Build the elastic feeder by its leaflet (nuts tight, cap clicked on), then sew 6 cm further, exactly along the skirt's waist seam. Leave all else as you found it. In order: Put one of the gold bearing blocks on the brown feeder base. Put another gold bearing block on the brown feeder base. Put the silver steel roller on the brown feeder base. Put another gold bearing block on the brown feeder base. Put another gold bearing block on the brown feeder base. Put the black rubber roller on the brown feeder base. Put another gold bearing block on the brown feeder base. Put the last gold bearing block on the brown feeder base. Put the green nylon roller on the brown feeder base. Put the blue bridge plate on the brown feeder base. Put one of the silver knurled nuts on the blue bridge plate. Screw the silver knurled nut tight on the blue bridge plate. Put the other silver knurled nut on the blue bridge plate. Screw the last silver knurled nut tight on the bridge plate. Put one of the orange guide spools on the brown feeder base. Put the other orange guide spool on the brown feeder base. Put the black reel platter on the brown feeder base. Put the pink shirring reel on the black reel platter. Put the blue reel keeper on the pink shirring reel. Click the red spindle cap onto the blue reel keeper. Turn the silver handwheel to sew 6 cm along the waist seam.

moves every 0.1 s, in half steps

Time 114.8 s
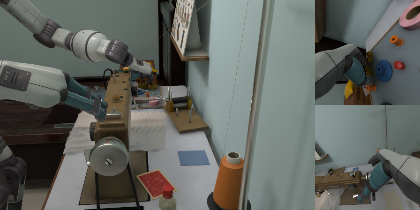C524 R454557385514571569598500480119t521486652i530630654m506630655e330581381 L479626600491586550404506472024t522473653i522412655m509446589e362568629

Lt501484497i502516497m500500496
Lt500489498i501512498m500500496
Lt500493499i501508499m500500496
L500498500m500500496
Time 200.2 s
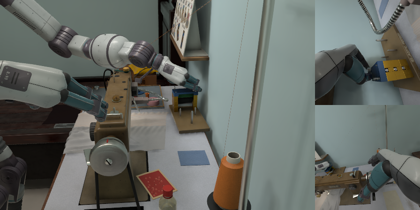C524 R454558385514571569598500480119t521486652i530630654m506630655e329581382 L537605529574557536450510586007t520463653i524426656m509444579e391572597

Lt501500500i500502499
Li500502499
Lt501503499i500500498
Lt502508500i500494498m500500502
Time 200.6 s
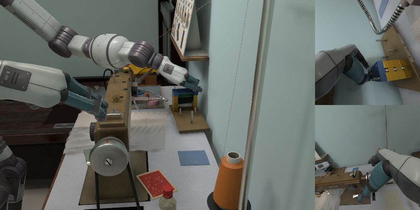C524 R454557385514571569598500480119t521486652i530630654m506630655e329581382 L536605529574557536450510586010t520464652i523423655m509444580e391572597

Lt502510500i499490497m500503506
Lt502511501m500503506
Lt502510501i499497500m500500503
L499502503i500501501m500499507
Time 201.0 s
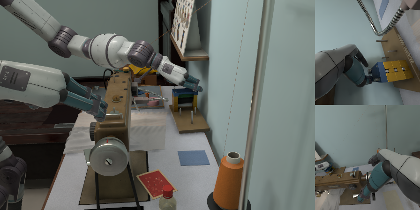C524 R454557385514571569598500480119t521486652i530630654m506630655e329581382 L536604528574557536451510586023t521474653i523415654m509446586e391572597

Lt501503501i500502501
L501504502t501498501
Lt501496500
Lt500495500
Lt501495500
Lt501495500
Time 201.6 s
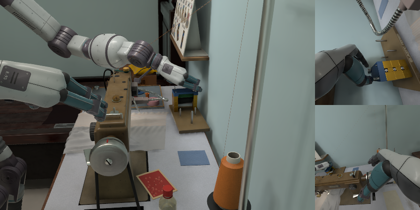C524 R454557385514571569598500480119t521486652i530630654m506630655e329581382 L536605529574557536450510586022t520473654i523416654m509446592e391572597

Lt501495500
hold
Lt502494499
L501500497i499501500
Lt502492499i500504500
hold
Lt501497500
Li499505500
hold
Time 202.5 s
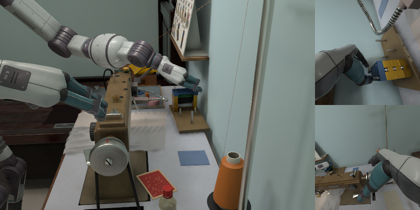C524 R454557385514571569598500480119t521486652i530630654m506630655e329581382 L536605529574557536450510586021t520473654i524417655m509447591e391572598

Li500506500
Li500508499
Lt502496499i500509499
Li500509499
hold
Lt502497500i500509499
Li500509499
Li500509499
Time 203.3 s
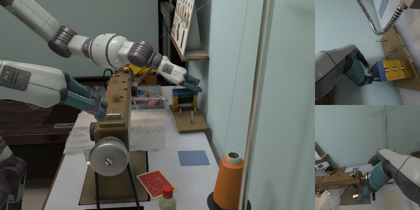C524 R454557385514571569598500480119t521486652i530630654m506630655e329581382 L536604529574557536451510586020t520474654i524420656m509447591e391572597

Li500510499
Li500511498
Lt502495499i501512498
Li502513498
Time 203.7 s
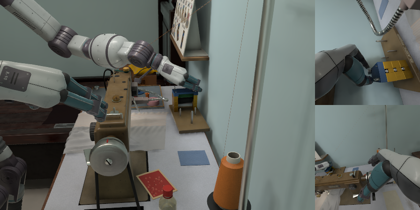C524 R454558385514571569598500480119t521486652i530630654m506630655e329581382 L536604528574557536451510586021t519476654i523423657m509446592e391572597

Lt502493499i502511498
Lt502487498i502512496m500500499
Lt502484497i502516494m500500496
Lt502485497i502516494
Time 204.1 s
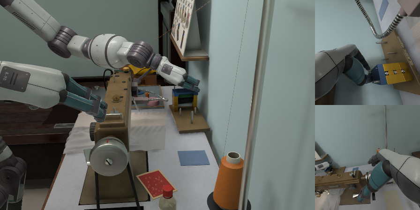C524 R454558384514571569598500480119t521486652i530630654m506630655e329581382 L535604527574557535451511587007t521466652i525433654m509446591e391572597

Lt502488498i502513496m500500496
Lt501488498i502515495m500500496
Lt501487497i503516494m500500496
Lm500500496
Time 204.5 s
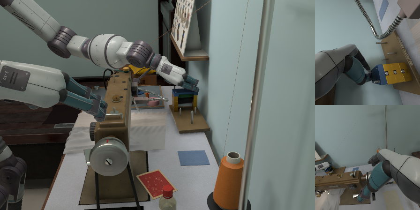C524 R454557385514571569598500480119t521486652i530630654m506630655e329581382 L535604527574557535451511587006t521465653i524431655m509446585e390572597

hold
L501502502500500500500m500500496
hold
Li503518493m500499497
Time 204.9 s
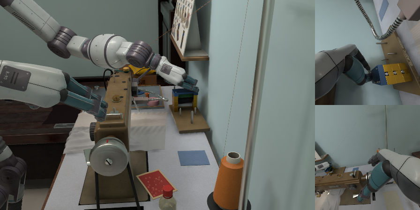C524 R454557385514571569598500480119t521486652i530630654m506630655e330581382 L535604527574557535451511586008t521466653i525431655m509446581e390573597

hold
L504502505
L500500500
hold
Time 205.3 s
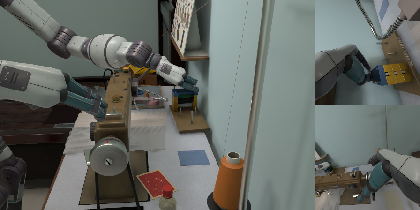C524 R454557385514571569598500480119t521486652i530630654m506630655e329581382 L534604527574557535451511586008t521466653i527431655m509445579e390573597

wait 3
Lt500493498i500508497
Lt500501500i500499500
hold
hold
Lt500501500i500500499
Li500499500
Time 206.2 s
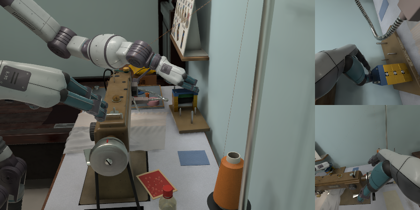C524 R454557385514571569598500480119t521486652i530630654m506630655e329581382 L534604527574557535451511586012t521469653i526429655m509445579e390573597

Lt500505500i499494500m500500501
Lt500507500i498489500m500501507
Lt500505500i497489499m500500507
Lt501500500m500500508
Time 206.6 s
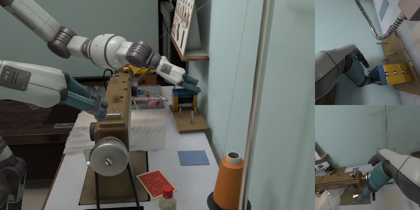C524 R454557385514571569598500480119t521486652i530630654m506630655e329581382 L534604527574557535451511586023t521474653i524418655m509445586e390573597

Lt500498500m500500507
Lt500497500i499500500
hold
Lt500498500m499500501
Lt500498500m499500501
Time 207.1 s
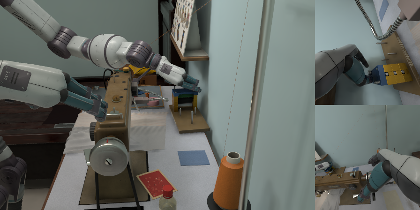C524 R454557385514571569598500480119t521486652i530630654m506630655e329581382 L534604527574557535451511586020t521471653i523417655m509446592e390573597

Lt500498500
Lt500498500
Lt500497500
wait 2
L503502503
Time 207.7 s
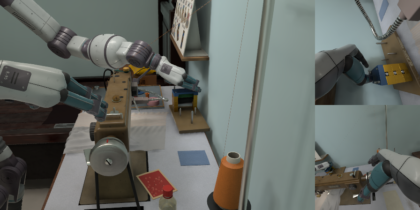C524 R454557385514571569598500480119t521486652i530630654m506630655e329581382 L534604527574557535451511586017t521468653i523417655m508446593e390573597

L508504512
L509504514
hold
hold
